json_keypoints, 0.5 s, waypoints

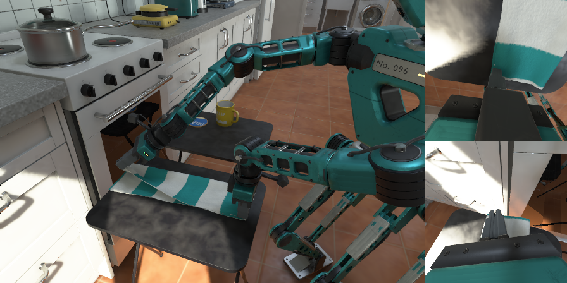R 717 -359 659, 74 -28 -61, -34 -94 2, 2. L 448 -76 597, 0 -1 -100, -70 -71 0, 0. Camera 756 357 1160, -37 -76 -53, -90 43 1
{"right": {"points": [627.7, -325.4, 731.5, 720.7, -348.7, 658.5, 713.3, -369.1, 658.9]}, "left": {"points": [448.0, -75.0, 716.7, 441.3, -82.8, 596.7, 455.3, -68.6, 596.7]}}

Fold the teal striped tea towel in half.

{"right": {"points": [604.3, -329.9, 775.9, 693.7, -358.9, 700.6, 686.0, -377.3, 701.1]}, "left": {"points": [448.0, -75.0, 715.8, 441.3, -82.8, 595.8, 455.3, -68.5, 595.8]}}
